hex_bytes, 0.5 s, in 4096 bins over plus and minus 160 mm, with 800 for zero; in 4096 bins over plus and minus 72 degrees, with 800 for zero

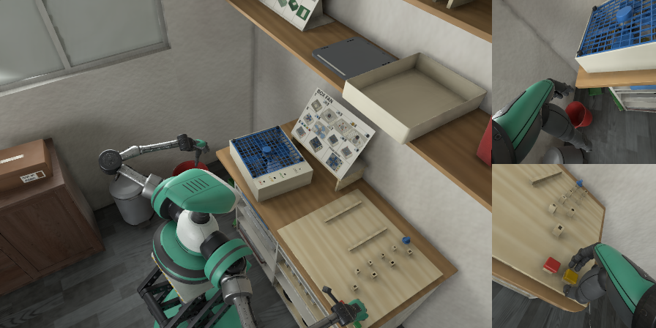R 413 1455 489, 0 100 1, 87 0 50, 35, tips 15 22 124, 24 72 126, 6 72 126, -10 40 66, -21 39 59. L -237 1325 1243, 0 100 1, -43 1 -90, 96, tips 15 12 123, 21 -106 124, 4 -106 125, -13 -107 122, -28 -104 102. Base. Camera 2271, 0 74 67, 100 1 0

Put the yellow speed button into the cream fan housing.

800800800800800800F2E8008767FF80176D801800775801800800800800800800800800800800800800000800800800800800800800800800800800800800800800800800800
